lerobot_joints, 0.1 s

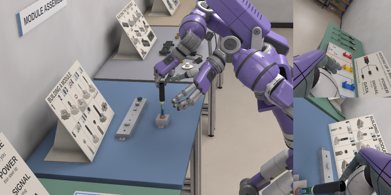R joints 149 26 -100 119 -111 73 -131, 494 6 185, 28 -30 -91, 73 68 0, 10, tips 15 29 124, 15 62 125, 7 44 63, -10 43 56. L joints 106 111 -31 132 -110 92 -34, 378 482 372, 90 2 -43, 14 -95 26, 96, tips 15 12 123, 21 -106 124, 4 -106 125, -13 -107 122. Torso joints 362. Base. Camera 203 1880 988, 17 -89 -41, -99 -17 -5
{"right_j1.pos": 148.7, "right_j2.pos": 25.7, "right_j3.pos": -100.0, "right_j4.pos": 118.9, "right_j5.pos": -111.0, "right_j6.pos": 72.9, "right_j7.pos": -131.3, "right_grip.pos": 10, "right_thumb_x.pos": 14.9, "right_thumb_y.pos": 28.5, "right_thumb_z.pos": 124.1, "right_index_x.pos": 15.2, "right_index_y.pos": 62.2, "right_index_z.pos": 125.4, "right_middle_x.pos": 6.8, "right_middle_y.pos": 44.3, "right_middle_z.pos": 62.7, "right_ring_x.pos": -10.3, "right_ring_y.pos": 42.6, "right_ring_z.pos": 56.2, "left_j1.pos": 106.0, "left_j2.pos": 111.4, "left_j3.pos": -31.5, "left_j4.pos": 131.8, "left_j5.pos": -110.0, "left_j6.pos": 91.9, "left_j7.pos": -33.5, "left_grip.pos": 100, "left_thumb_x.pos": 15.0, "left_thumb_y.pos": 12.0, "left_thumb_z.pos": 123.1, "left_index_x.pos": 21.1, "left_index_y.pos": -105.6, "left_index_z.pos": 124.2, "left_middle_x.pos": 3.9, "left_middle_y.pos": -106.2, "left_middle_z.pos": 125.3, "left_ring_x.pos": -12.6, "left_ring_y.pos": -106.9, "left_ring_z.pos": 121.5, "t1.pos": 361.5, "forward.pos": 0.0, "left.pos": 0.0, "turn_left.pos": 0.0}

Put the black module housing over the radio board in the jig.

{"right_j1.pos": 148.4, "right_j2.pos": 25.7, "right_j3.pos": -100.1, "right_j4.pos": 119.0, "right_j5.pos": -111.4, "right_j6.pos": 72.5, "right_j7.pos": -131.5, "right_grip.pos": 0, "right_thumb_x.pos": 15.7, "right_thumb_y.pos": 39.0, "right_thumb_z.pos": 121.5, "right_index_x.pos": 16.2, "right_index_y.pos": 53.2, "right_index_z.pos": 122.5, "right_middle_x.pos": 6.8, "right_middle_y.pos": 44.3, "right_middle_z.pos": 62.6, "right_ring_x.pos": -10.3, "right_ring_y.pos": 42.7, "right_ring_z.pos": 56.1, "left_j1.pos": 106.0, "left_j2.pos": 111.4, "left_j3.pos": -31.5, "left_j4.pos": 131.8, "left_j5.pos": -110.0, "left_j6.pos": 91.9, "left_j7.pos": -33.6, "left_grip.pos": 100, "left_thumb_x.pos": 15.0, "left_thumb_y.pos": 12.0, "left_thumb_z.pos": 123.1, "left_index_x.pos": 21.1, "left_index_y.pos": -105.6, "left_index_z.pos": 124.2, "left_middle_x.pos": 3.9, "left_middle_y.pos": -106.2, "left_middle_z.pos": 125.3, "left_ring_x.pos": -12.6, "left_ring_y.pos": -106.9, "left_ring_z.pos": 121.5, "t1.pos": 361.5, "forward.pos": 0.0, "left.pos": 0.0, "turn_left.pos": 0.0}
